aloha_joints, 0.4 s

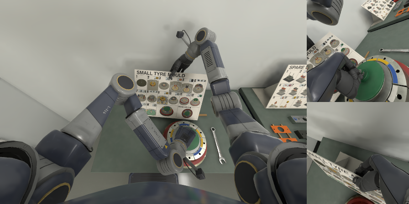R joints 15 66 -30 53 58 -105 37, 576 -98 275, -57 52 -63, 77 7 -64, 0, tips 15 40 124, 21 52 125, 4 52 125, -12 50 121, -27 49 108. L joints -22 75 -121 107 10 -85 115, 267 -175 137, 25 -20 -95, -74 59 -32, 0, tips 21 -44 81, 18 -41 122, 6 -44 74, -10 -40 66, -22 -39 60. Torso joints 706. Base. Head 0 56. Camera 106 0 705, 56 0 -83, 0 -100 0
[-0.384, 1.312, -2.110, 1.869, 0.170, -1.478, 2.009, 0.00, 0.021, -0.044, 0.081, 0.018, -0.041, 0.122, 0.006, -0.044, 0.074, -0.010, -0.040, 0.066, -0.022, -0.039, 0.060, 0.257, 1.159, -0.526, 0.927, 1.005, -1.834, 0.646, 0.00, 0.015, 0.040, 0.124, 0.021, 0.052, 0.125, 0.004, 0.052, 0.125, -0.012, 0.050, 0.121, -0.027, 0.049, 0.108, 0.706, 0.000, 0.000, 0.000, 0.002, 0.972]

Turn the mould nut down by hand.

[-0.334, 1.337, -2.116, 1.848, 0.171, -1.410, 1.989, 0.00, 0.021, -0.044, 0.081, 0.017, -0.050, 0.125, 0.006, -0.043, 0.075, -0.010, -0.040, 0.067, -0.022, -0.039, 0.060, 0.257, 1.162, -0.525, 0.922, 1.008, -1.838, 0.645, 0.01, 0.020, 0.081, 0.097, 0.019, 0.028, 0.112, 0.004, 0.044, 0.122, -0.011, 0.045, 0.119, -0.026, 0.049, 0.108, 0.706, 0.000, 0.000, 0.000, 0.001, 0.972]
